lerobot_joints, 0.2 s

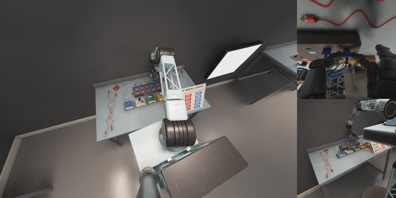R joints 21 77 8 54 -15 78 88, 759 -253 948, -48 3 -87, -14 -99 4, 20, tips 0 -22 176, 30 94 177, 0 22 178, -30 94 177. Torso joints 749. Camera 3 176 1886, 49 -21 -85, -40 -92 0
{"j1.pos": 21.2, "j2.pos": 77.4, "j3.pos": 8.4, "j4.pos": 53.7, "j5.pos": -15.0, "j6.pos": 78.3, "j7.pos": 88.0, "grip.pos": 13, "thumb_x.pos": 0.0, "thumb_y.pos": -21.8, "thumb_z.pos": 175.8, "index_x.pos": 30.3, "index_y.pos": 94.2, "index_z.pos": 176.9, "middle_x.pos": 0.0, "middle_y.pos": 21.8, "middle_z.pos": 178.3, "ring_x.pos": -30.3, "ring_y.pos": 94.0, "ring_z.pos": 176.9, "t1.pos": 749.4}

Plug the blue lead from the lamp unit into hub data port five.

{"j1.pos": 21.2, "j2.pos": 77.6, "j3.pos": 8.3, "j4.pos": 53.5, "j5.pos": -15.0, "j6.pos": 78.2, "j7.pos": 88.0, "grip.pos": 3, "thumb_x.pos": 0.0, "thumb_y.pos": -12.1, "thumb_z.pos": 172.4, "index_x.pos": 30.3, "index_y.pos": 93.6, "index_z.pos": 176.7, "middle_x.pos": 0.0, "middle_y.pos": 4.5, "middle_z.pos": 172.1, "ring_x.pos": -30.3, "ring_y.pos": 93.3, "ring_z.pos": 176.3, "t1.pos": 749.4}
